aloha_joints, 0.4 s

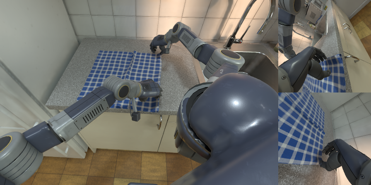R joints 68 78 -85 36 106 -45 -71, 576 -645 49, 17 -32 -93, 94 34 6, 29, tips 15 26 124, 21 69 125, 4 70 126, -12 71 121, -28 74 109. L joints -26 71 -79 59 80 -40 -42, 347 -352 56, 24 -28 -93, 41 90 -16, 40, tips 15 -19 124, 21 -74 125, 4 -74 125, -12 -75 122, -27 -77 109. Torso joints 627. Camera 89 -53 574, 47 -42 -77, -67 -75 0
[-0.455, 1.231, -1.385, 1.035, 1.400, -0.702, -0.732, 0.42, 0.015, -0.019, 0.124, 0.021, -0.074, 0.125, 0.004, -0.074, 0.125, -0.012, -0.075, 0.122, -0.027, -0.077, 0.109, 1.181, 1.361, -1.483, 0.623, 1.858, -0.791, -1.246, 0.30, 0.015, 0.026, 0.124, 0.021, 0.069, 0.125, 0.004, 0.070, 0.126, -0.012, 0.071, 0.121, -0.028, 0.074, 0.109, 0.627]

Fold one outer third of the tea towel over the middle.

[-0.547, 1.229, -1.410, 0.958, 1.368, -0.684, -0.773, 0.42, 0.015, -0.019, 0.124, 0.021, -0.074, 0.125, 0.004, -0.075, 0.125, -0.012, -0.075, 0.121, -0.027, -0.077, 0.109, 1.178, 1.319, -1.430, 0.555, 1.892, -0.818, -1.412, 0.34, 0.015, 0.023, 0.124, 0.021, 0.070, 0.126, 0.004, 0.071, 0.126, -0.012, 0.072, 0.121, -0.027, 0.074, 0.109, 0.627]
